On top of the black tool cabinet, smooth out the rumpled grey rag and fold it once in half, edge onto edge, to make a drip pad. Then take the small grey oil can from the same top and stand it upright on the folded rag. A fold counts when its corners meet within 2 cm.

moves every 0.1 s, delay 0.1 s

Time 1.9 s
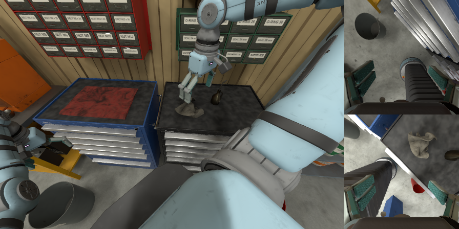C548 R523564338500600500576500566120e571492304 L373615296500600500576500566120e412572252

hold
R500497500 L500497500
R500490500e500491500 L500490500e500491500
R500481500e500482500 L500481500e500482500
R500474500e500475499 L500474500e500475500
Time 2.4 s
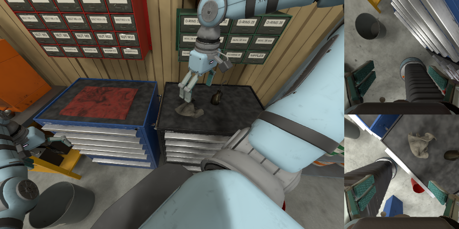C548 R523563338500600500576500565120e571493304 L373614296500600500576500566120e412572252

R500475499e499476499 L501475499e500476500
R500477499e500477500 L501477499e500478500
R500480499e501479502 L500480500e500479500
R500486500e502482504 L500486500e501481499
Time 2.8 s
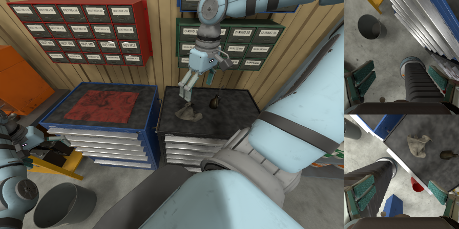C548 R523562338500600500576500565120e571492304 L373613297500600500576500566120e412571253

L500494500
hold
hold
hold
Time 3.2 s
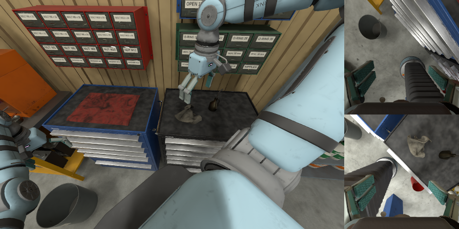C548 R523564338500600500576500566120e572493305 L374615296500600500576500566120e412572252

hold
hold
R498500499500501501500
R492503499499503505500
R485506498497506509500
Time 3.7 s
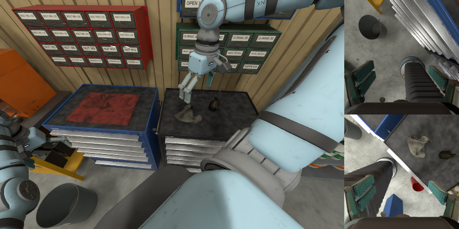C548 R523564338500600500576500565120e572492305 L373615297500600500576500566120e412572252

R477508496494510514500
R469509495492514518500
R462509494489518523500
R455505493485522527500
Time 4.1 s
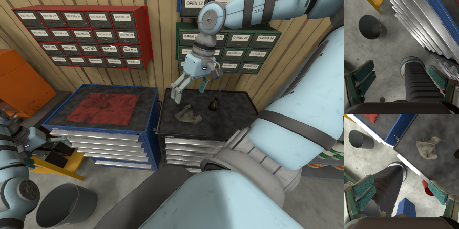C548 R512568336478597493583523551120e575499310 L373615296500600500576500566120e412572252

R450500494480527530500
R448493497474531532500
R447485502467536535500
R450478510461539536500
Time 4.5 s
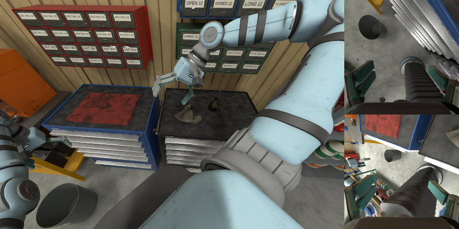C548 R494568334442580484579560511120e579509316 L373615297500600500576500566120e412572252

R457473520453542536500
R468473532444544536500
R481479544437544537500
R495492554431544537500
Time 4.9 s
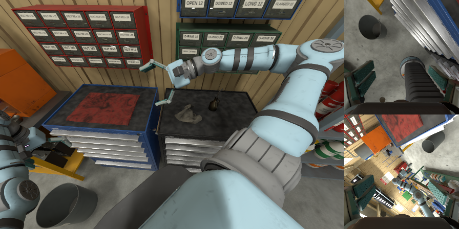C548 R476557343403526498518560422120e587539322 L373615296500600500576500566120e412572252

R509511559424544537500
R521535558419543538500
R530563549414543538500
R531576531412539539500
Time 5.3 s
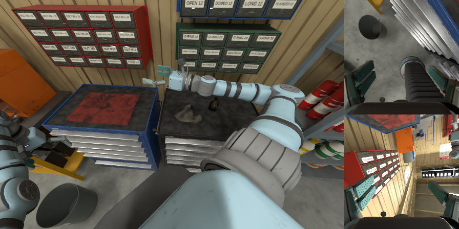C548 R480565367412500548458450424120e587572318 L373615296500600500576500566120e412572252

R519556511421529540500
R506526501432520542500
R497504497442515542500
R494498496446514540500
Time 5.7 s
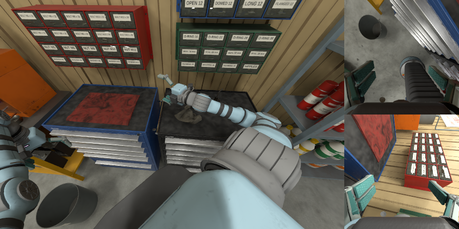C548 R486584372428519566489402516120e584583314 L373615296500600500576500566120e412572252

R493498495445515541500
R493498493446515540500
R493498491447515538500
R492498489447515536500
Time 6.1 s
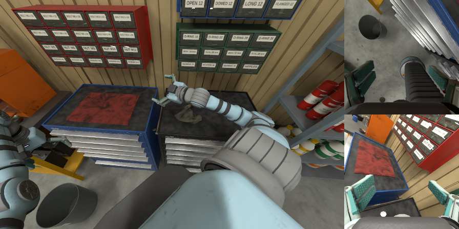C548 R483583369427530562551462578120e579585316 L373615296500600500576500566120e412572252

R491498487448515534500
R491497486449515532500
R491497485451514529500
R492498484453514525500
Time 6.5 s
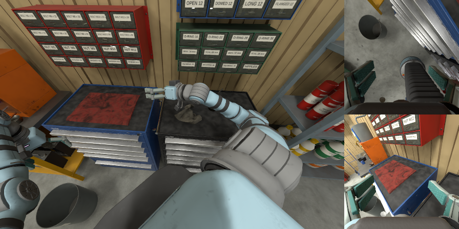C548 R480582365424536554565538566120e577585318 L373615297500600500576500566120e412572252

R497505486454516520500
R513523494459521507500
R532541502467525492500
R546548506476525482500
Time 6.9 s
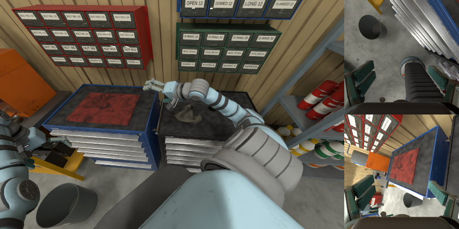C548 R482588360429553546560580501120e574586320 L374615297500600500576500566120e412572252

R551544504481524479500
R552537501484523479500
R549529498487522481500
R545522496489520483500
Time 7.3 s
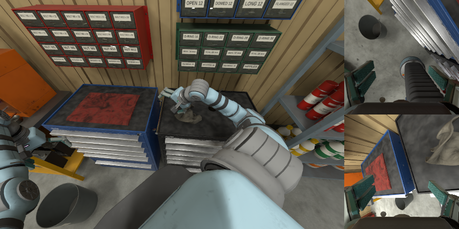C548 R499603361458578547571560463120e575586320 L373615296500600500576500566120e412572252

R539516495491517485500
R533512495493514487500
R527508495495512490500
R520505496497509492500
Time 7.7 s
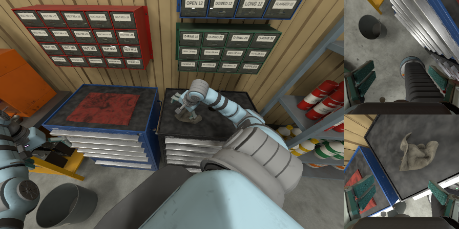C548 R515611360485589543569540439120e575586319 L373615296500600500576500566120e412572252

R513503497498505494500
hold
hold
hold
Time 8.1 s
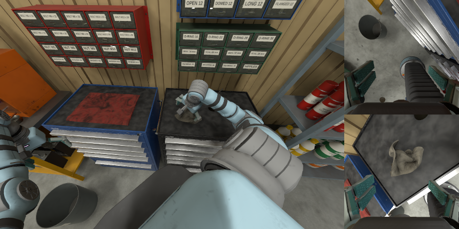C548 R520612358496591540566533432120e574587319 L373615296500600500576500566120e412572252

R503505502499507501489
R505510503498513503479
R506513503495516504500
R505512502492516503476
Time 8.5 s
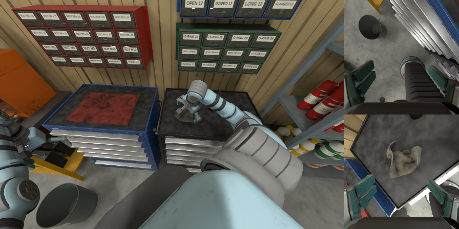C548 R522615359498592538557533424105e573589318 L373615297500600500576500566120e412572252

R505512503491516503500
R505512503491516503486
R505513503491516503500
R505512502491516503486
